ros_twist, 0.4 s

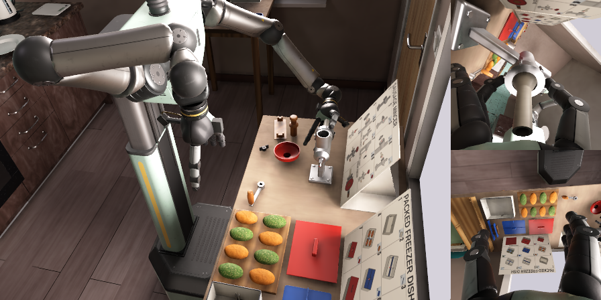R 310 -453 475, 0 0 -100, 0 100 0, 126, tips 0 -75 145, 23 74 147, 0 74 147, -23 74 147. L 564 74 147, -3 -100 0, 52 -1 85, 66, tips 0 41 145, 23 -100 132, 0 -42 147, -23 -103 129. Base. Camera 613 -1110 1154, -26 69 -67, 96 25 -11

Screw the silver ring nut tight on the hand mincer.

right_twist: {linear: {x: 0.000, y: 0.000, z: 0.000}, angular: {x: 0.00, y: 0.00, z: 0.00}}
right_gripper: {position: 0.126}
right_thumb: {thumb_x: 0.000, thumb_y: 0.000, thumb_z: 0.000}
right_index: {index_x: 0.000, index_y: 0.000, index_z: 0.000}
right_middle: {middle_x: 0.000, middle_y: 0.000, middle_z: 0.000}
right_ring: {ring_x: 0.000, ring_y: 0.000, ring_z: 0.000}
left_twist: {linear: {x: 0.000, y: -0.001, z: -0.001}, angular: {x: -0.02, y: -0.53, z: 0.00}}
left_gripper: {position: 0.046}
left_thumb: {thumb_x: 0.000, thumb_y: -0.053, thumb_z: -0.012}
left_index: {index_x: 0.000, index_y: 0.027, index_z: 0.021}
left_middle: {middle_x: 0.000, middle_y: 0.084, middle_z: -0.023}
left_ring: {ring_x: 0.000, ring_y: 0.020, ring_z: 0.017}
cmd_vel: {linear: {x: 0.000, y: 0.000}, angular: {z: 0.000}}
